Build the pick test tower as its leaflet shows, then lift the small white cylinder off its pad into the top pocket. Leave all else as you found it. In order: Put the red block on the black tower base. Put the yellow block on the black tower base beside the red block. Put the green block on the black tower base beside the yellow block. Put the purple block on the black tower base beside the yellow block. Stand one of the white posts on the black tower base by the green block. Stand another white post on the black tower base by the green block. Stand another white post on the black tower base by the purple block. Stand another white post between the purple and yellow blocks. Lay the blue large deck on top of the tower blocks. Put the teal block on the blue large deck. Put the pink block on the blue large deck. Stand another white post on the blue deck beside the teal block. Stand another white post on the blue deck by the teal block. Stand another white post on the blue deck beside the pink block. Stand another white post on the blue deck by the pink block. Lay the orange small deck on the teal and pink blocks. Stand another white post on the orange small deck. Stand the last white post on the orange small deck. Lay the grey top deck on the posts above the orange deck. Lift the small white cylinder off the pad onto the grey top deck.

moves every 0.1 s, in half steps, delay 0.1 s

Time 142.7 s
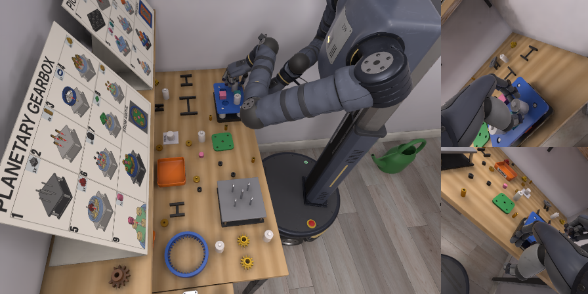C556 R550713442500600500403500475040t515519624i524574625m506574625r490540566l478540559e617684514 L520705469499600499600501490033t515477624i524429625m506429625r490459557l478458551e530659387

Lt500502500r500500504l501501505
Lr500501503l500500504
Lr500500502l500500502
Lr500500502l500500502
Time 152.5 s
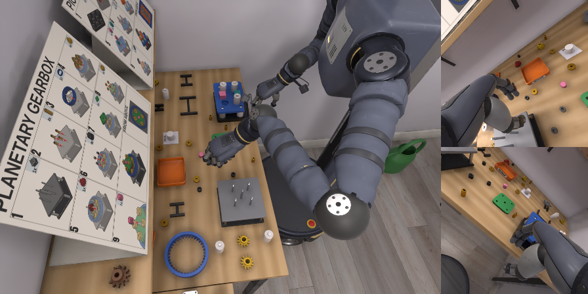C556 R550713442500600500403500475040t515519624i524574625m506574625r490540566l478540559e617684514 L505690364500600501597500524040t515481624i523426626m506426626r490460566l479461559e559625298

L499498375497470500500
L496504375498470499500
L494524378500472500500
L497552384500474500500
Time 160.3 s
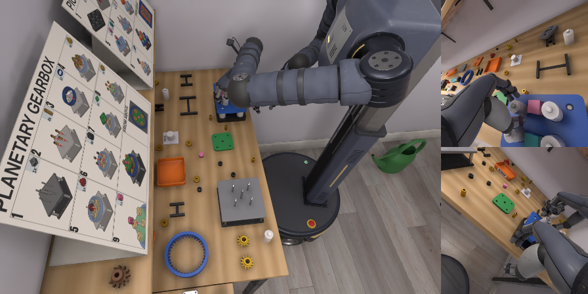C556 R550713442500600500403500475040t515519624i524574625m506574625r490540566l478540559e617684514 L509706450498600499577502563039t515481624i524427626m506427626r490458559l478459553e519639390

Ll501502504
Lr500500502l501501503
Lr500500502e504514495
L500498500r500500502
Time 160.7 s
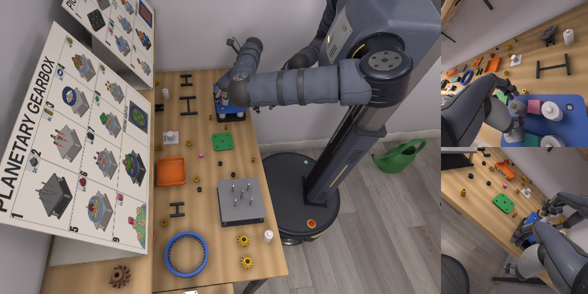C556 R550713442500600500403500475040t515519624i524574625m506574625r490540566l478540559e617684514 L509706450498600499577502563039t515480624i524426626m506426626r490459563l479461558e519640390

L500496500r500500502l500500501e505516494
L497484500e506516492
L500472497r500501501e505514491
L500452497e495492491
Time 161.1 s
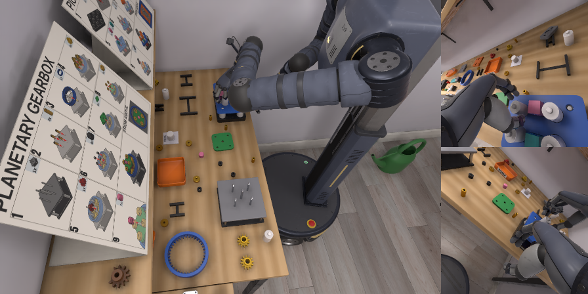C556 R550713442500600500403500475040t515519624i524574625m506574625r490540566l478540559e617684514 L509704450498600499577502563039t515480624i524426626m506426626r490459566l479461559e520643388

L497440497501500498500e484466495
L497446497e481456495
L498462496501500498500e485464496
L498480499501500498500e493480496
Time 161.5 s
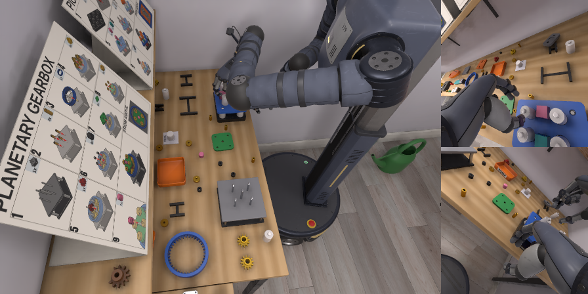C556 R550713442500600500403500475040t515519624i524574625m506574625r490540566l478540559e617684514 L508693450499600499577501563039t515480624i524426626m506426626r490460566l479461559e518637388

L500492500
hold
hold
hold
L503500503501502498500
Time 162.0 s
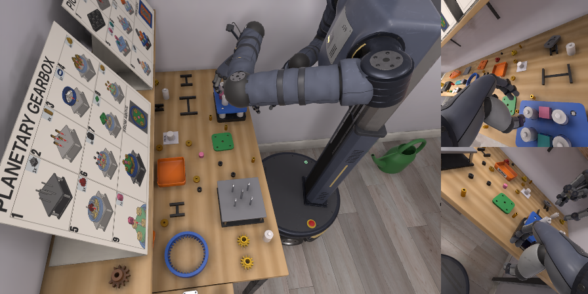C556 R550713442500600500403500475040t515519624i524574625m506574625r490540566l478540559e617684514 L508691449499600500577500563039t515480624i524426626m506426626r490460566l479461559e517635387

L509502508502506494500e503510497
L516504515505512488500e507522495
L525504523510520485500e510532490
L531502528514526480500e516542487
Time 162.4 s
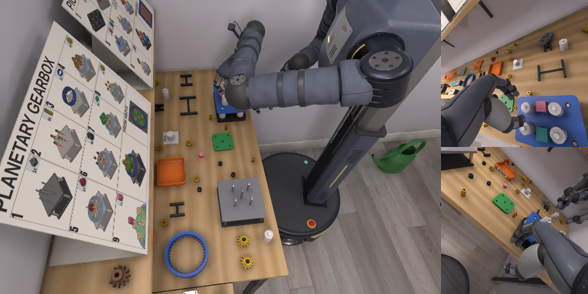C556 R550713442500600500403500475040t515519624i524574625m506574625r490540566l478540559e617684514 L512691453507600504583492556039t515480624i524426626m506426626r490460566l479461559e518639386

L536498532516530480500e520552485
L535494534519534480500e527560483
L530488530524538481500e533566478
L521482525527540483500e542570475
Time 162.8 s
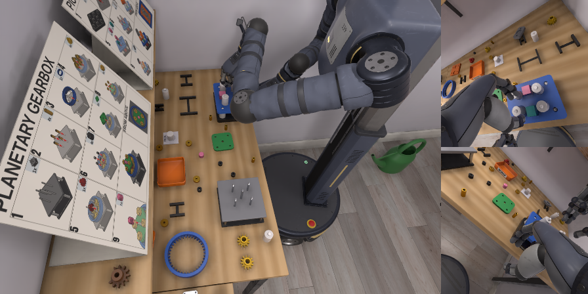C556 R550713442500600500403500475040t515519624i524574625m506574625r490540566l478540559e617684514 L520690460525596513591472531039t515480624i524426626m506426626r490460566l479461559e524651383

L511480514527540489500e548574472
L499480502528538497500e555576470
L486482489526536503500e564576469
L473486470524530509500e571572467
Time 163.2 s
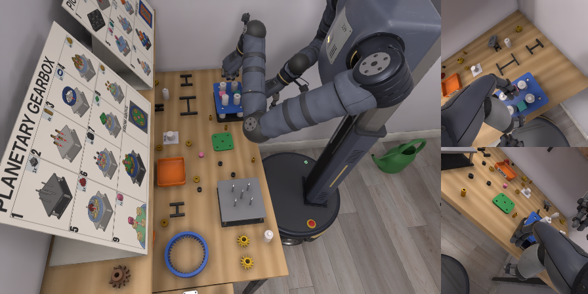C556 R550713442500600500403500475040t515519624i524574625m506574625r490540566l478540559e617684514 L521686462534591523594465502039t515480624i524426626m506426626r490460566l479461559e532663378

L464492450519524515500e576566464
L458500432512520520500e582560463
L455510416505516525500e585554466
L456518402497512526500e585548466
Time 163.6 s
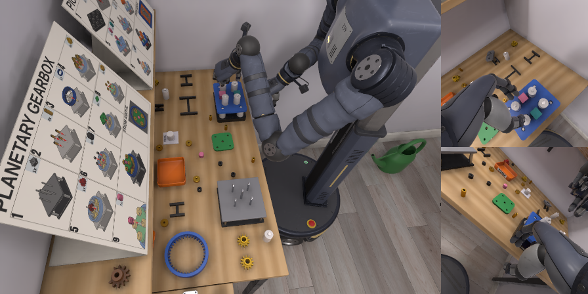C556 R550713442500600500403500475040t515519624i524574625m506574625r490540566l478540559e617684514 L511685448526593528596479480039t515480624i524426626m506426626r490460566l479461559e552680369

L462524391490508525500e582538466
L469526387485506524500e578530468
L476526387479504522500e572524471
L485524392478502518500e565518478
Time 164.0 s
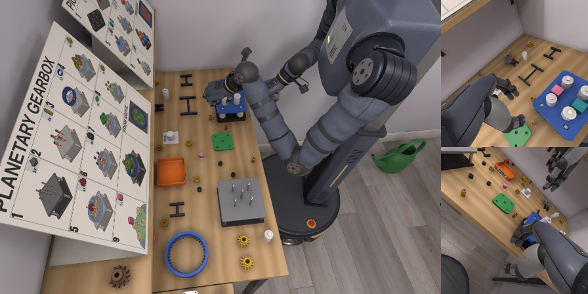C556 R550713442500600500403500475040t515519624i524574625m506574625r490540566l478540559e617684514 L503690426512597520597493477039t515480624i524426626m506426626r490460566l479461559e565686364

L490522404477502515500e556512479
L496518419480502512500e545508483
L499512438482502509500e534506487
L500508456488500505500e522504492
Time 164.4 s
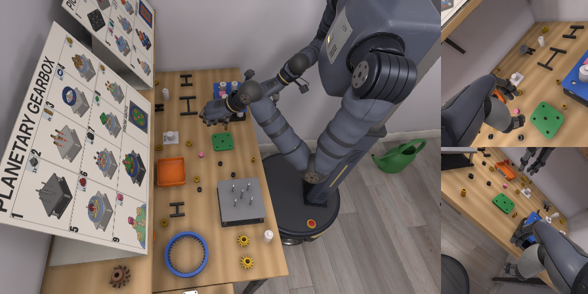C556 R550713442500600500403500475040t515519624i524574625m506574625r490540566l478540559e617684514 L501694404501600503597500476039t515480624i524426626m506426626r490460566l479461559e579689358

L499504479493500502500e511500496
Le503500500
L500500500
hold
hold
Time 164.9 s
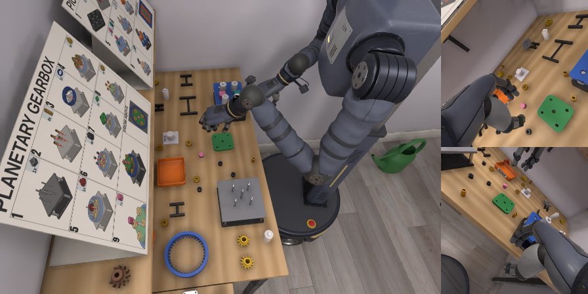C556 R550713442500600500403500475040t515519624i524574625m506574625r490540566l478540559e617684514 L501695401500600500597500476039t515480624i524426626m506426626r490460566l479461559e581689358

L490494484t500507500i500494500m500494500
L476490463499498502500t500515500i500486500m500485500
L457496436497496500500t500522500i500478500m500478500
L443508415497494500500t501523500i500477499m500475500
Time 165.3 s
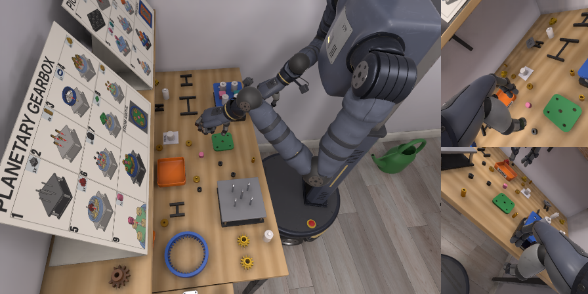C556 R550713442500600500403500475040t515519624i524574625m506574625r490540566l478540559e617684514 L496694394500600499597500477067t515494625i524412626m506412626r490460566l479461559e578688354

L438520402496494502500t500518499i500484499
L437528400496494502500i500492498m500491499
L437528400496494502500
L436524398496494502500
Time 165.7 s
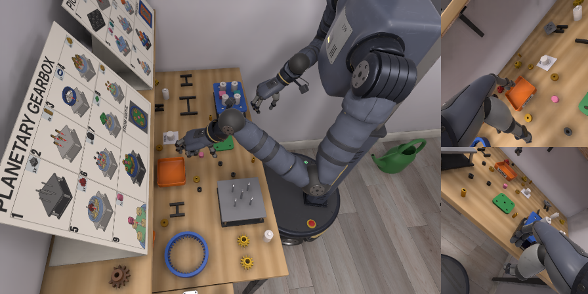C556 R550713442500600500403500475040t515519624i524574625m506574625r490540566l478540559e617684514 L484698375500600497598500481096t515511623i524398625m506395625r490460566l479461559e575685347

L437524397495494503500
L439528398495492503500
L439528401496492502500
L438526402496494502500
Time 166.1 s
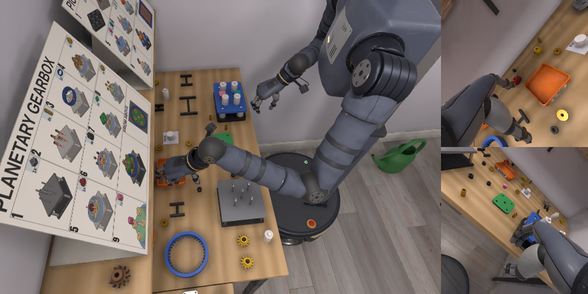C556 R550713442500600500403500475040t515519624i524574625m506574625r490540566l478540559e617684514 L469705350499600493599500486096t515512623i524400626m506395625r490460566l479461559e568680337

L435528403495494503500
L436532401495494503500
L438540402494494501500
L439548404494494501500
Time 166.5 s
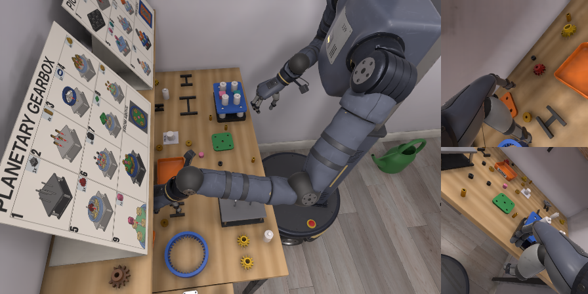C556 R550713442500600500403500475040t515519624i524574625m506574625r490540566l478540559e617684514 L456710331498600490599501490096t515512623i524400626m506395625r490460566l479461559e561675334

L440550409496494502500
L442546413495496503500
L457538436495496503500
L472528462
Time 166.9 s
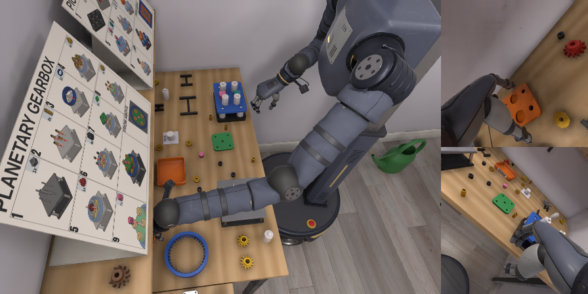C556 R550713442500600500403500475040t515519624i524574625m506574625r490540566l478540559e617684514 L443721311498599487600501494096t515512623i524400626m506395625r490460566l479461559e543663334

L487516484
L495504496
hold
hold
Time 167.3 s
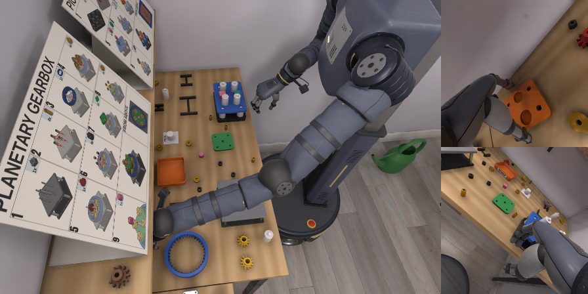C556 R550713442500600500403500475040t515519624i524574625m506574625r490540566l478540559e617684514 L441723308498599486600502495096t515512623i524400626m506395625r490460566l479461559e540660335

L499504502
L497508503500498500500
L497514503
L500518503
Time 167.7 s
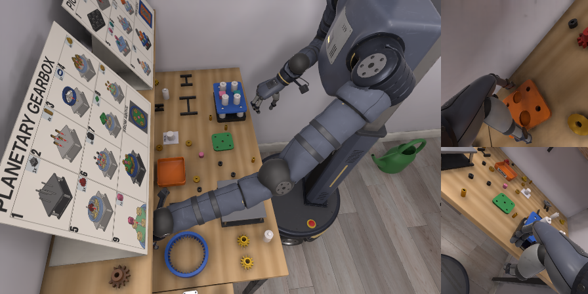C556 R550713442500600500403500475040t515519624i524574625m506574625r490540566l478540559e617684514 L441725309498599486600502495096t515512623i524400626m506395625r490460566l479461559e539660336

L500514500
L500510500
hold
hold
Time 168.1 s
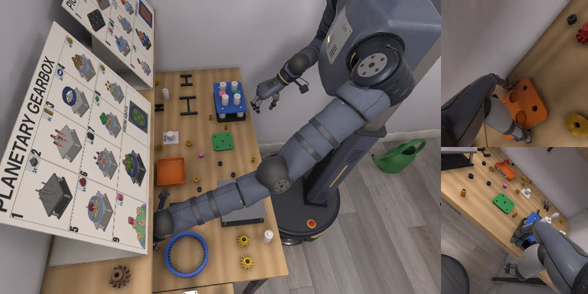C556 R550713442500600500403500475040t515519624i524574625m506574625r490540566l478540559e617684514 L441727309498599486600502495096t515512623i523399626m506395625r490460566l479461559e538659336

Li500494498
hold
Li500494498
Li500498499e498494493
L499500502e500488484
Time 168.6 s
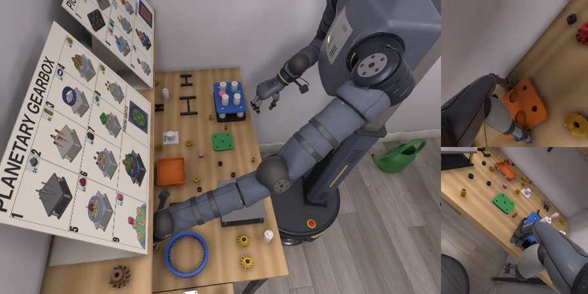C556 R550713442500600500403500475040t515519624i524574625m506574625r490540566l478540559e617684514 L441728309498599486600502495096t515511623i523395624m506395625r490460566l479461559e538659336

Le502488478
Le502488478
Le501486480
Li501496499e500484482
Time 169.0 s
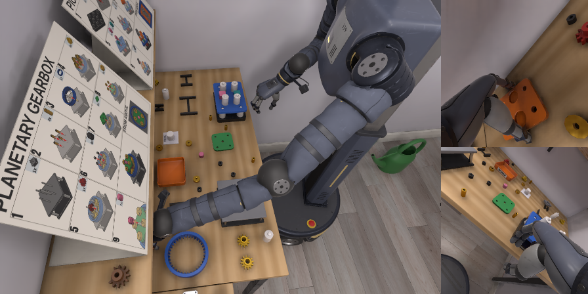C556 R550713442500600500403500475040t515519624i524574625m506574625r490540566l478540559e617684514 L441728309498599486600502495096t515511623i523398626m506395625r490460566l479461559e539656332

Li501495498e500484482
Le498484483
Le497482485
Le496482486
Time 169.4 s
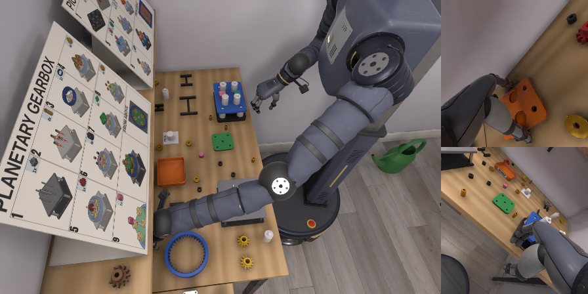C556 R550713442500600500403500475040t515519624i524574625m506574625r490540566l478540559e617684514 L441728309498599486600502495096t515511623i524397625m506395625r490460566l479461559e538652328

Li500497499e495482488
Le493482489
Le493482489
Le492482491
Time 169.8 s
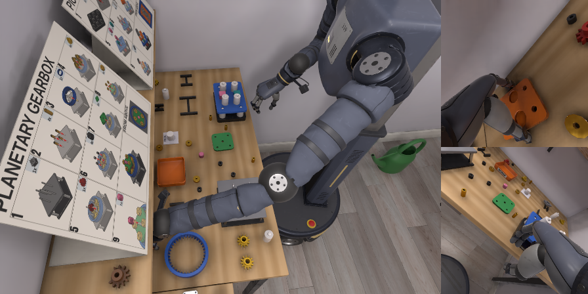C556 R550713442500600500403500475040t515519624i524574625m506574625r490540566l478540559e617684514 L441728309498599486600502495096t515511623i524396625m506395625r490460566l479461559e538649326

Le492482494
Li500499500e491482495
Le491480495
hold
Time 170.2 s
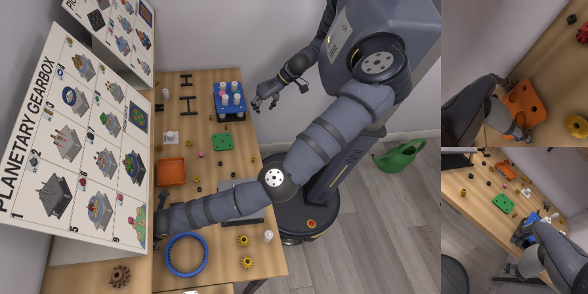C556 R550713442500600500403500475040t515519624i524574625m506574625r490540566l478540559e617684514 L441728309498599486600502496096t515511623i524395625m506395625r490460566l479461559e536644324

Le491482498
L500500500t500491501i500507501m500505500
hold
Lt500492501i500506500m500506500
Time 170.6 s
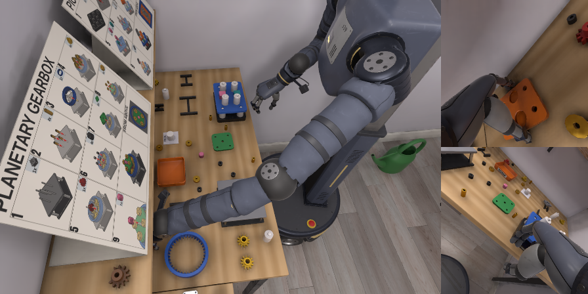C556 R550713442500600500403500475040t515519624i524574625m506574625r490540566l478540559e617684514 L440728309498599486600502496094t515507624i523399625m506397625r490460566l479461559e534642324

Lt500499500i500499500m500506500
Li500499500m500505500
Lt501493501i500504501m500502500
L500490500t501482502i500509501m500505500r500499498l500499498
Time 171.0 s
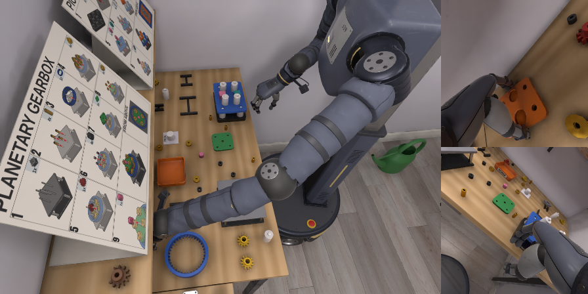C556 R550713442500600500403500475040t515519624i524574625m506574625r490540566l478540559e617684514 L441728309498599486600502495091t515506624i524399625m506401625r490460566l479461559e534642324

L502468501t501473502i500513502m500510501r500500497l501500497
L504454514t501472501i499513501m500512500r500500497l501500497e509446458
L518460541500498500500m500513500r500500497l501499497
L533474561i499514501r500500497l501500497
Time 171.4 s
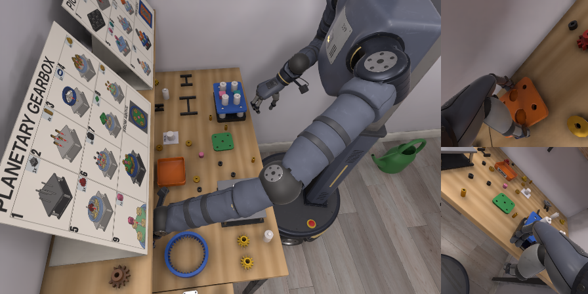C556 R550713442500600500403500475040t515519624i524574625m506574625r490540566l478540559e617684514 L441721311498599486600502496086t515503624i524401625m507401625r490460563l479461556e536633317

L538468577i499514502r500500497l500500498
L540452590501496498500r500500497l500500498
L543448600
L549460605500496500500t500474500r500499497l500499498
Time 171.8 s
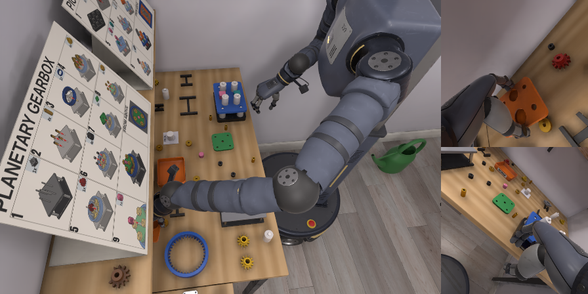C556 R550713442500600500403500475040t515519624i524574625m506574625r490540566l478540559e617684514 L450713328498599486600501497086t515503624i524401625m507401625r490460559l479460553e542626309

L552468607500496500500e505492494
L552472610501496498500e495496503
L553474608501496498500r499499499l500499499e488504511
L555478610501496498500e485510516
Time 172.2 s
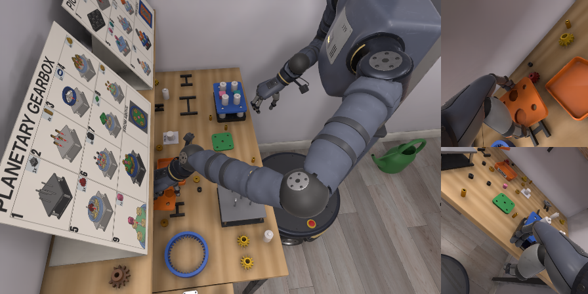C556 R550713442500600500403500475040t515519624i524574625m506574625r490540566l478540559e617684514 L460707348498599486600502500086t515503624i524401625m507401625r490459557l479460552e542626309

L555480610e474510525
L555480610500498500500r500498499e466512535
L552480610498496499500e459516547
L549482610e456518554
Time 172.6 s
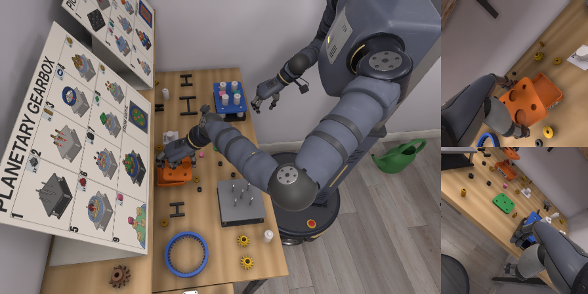C556 R550713442500600500403500475040t515519624i524574625m506574625r490540566l478540559e617684514 L473702375498599486600502503086t514503624i524401625m507401625r490458556l478459551e535629316

L549480610501496498500e454518563
L550476606e456518567
L550476606500498500500e456518575
L551478609498498499500e456522588
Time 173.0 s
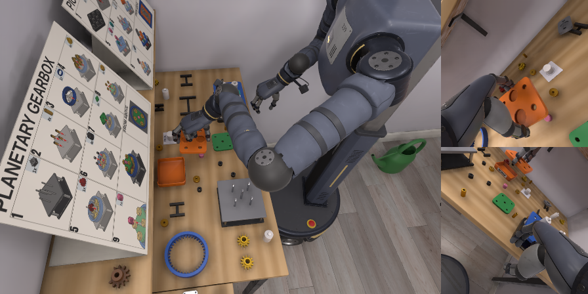C556 R550713442500600500403500475040t515519624i524574625m506574625r490540566l478540559e617684514 L484697398499599486600502505086t514503624i524401625m507401625r490457556l478459551e526633330

L551480611498496499500e457520599
L551480611e463518602
L549480607500496500500e471516608
L550482606e480518610
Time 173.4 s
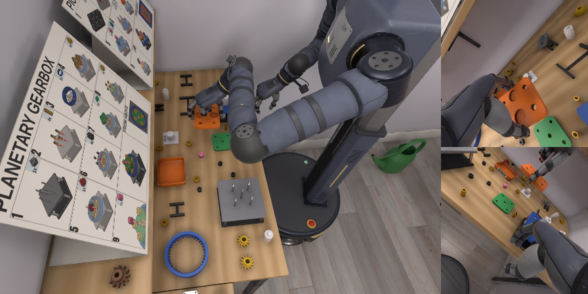C556 R550713442500600500403500475040t515519624i524574625m506574625r490540566l478540559e617684514 L495693422499599486600502507086t514503624i524401625m507401625r490457556l478459551e518637353

L553486608501498498500e489518615
L555490610501496498500e499518618
L556500608e509518618
L553508606500498500500e519518616
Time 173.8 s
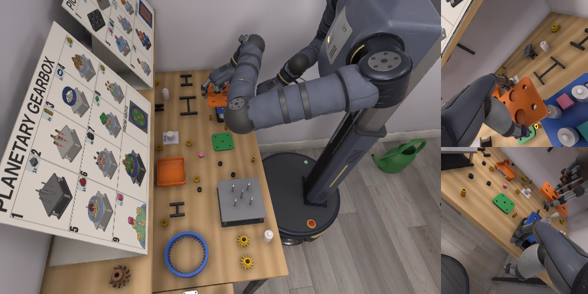C556 R550713442500600500403500475040t515519624i524574625m506574625r490540566l478540559e617684514 L507690445500599486599501511086t514503624i524401625m507401625r490457556l478459551e518641378

L539516581500498500500e526526588
L523524547e523528550
L510522519
L502510504
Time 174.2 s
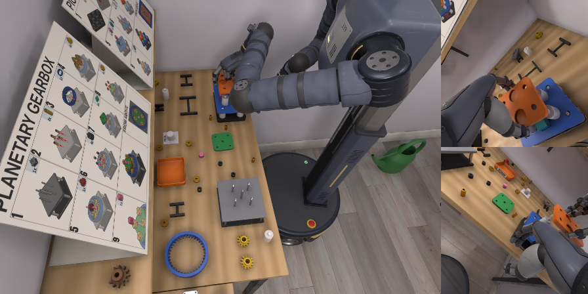C556 R550713442500600500403500475040t515519624i524574625m506574625r490540566l478540559e617685514 L514694460501599485599501512086t514503624i524401625m507401625r490457556l478459551e522646391

hold
hold
L502502501
L504514498499498502500
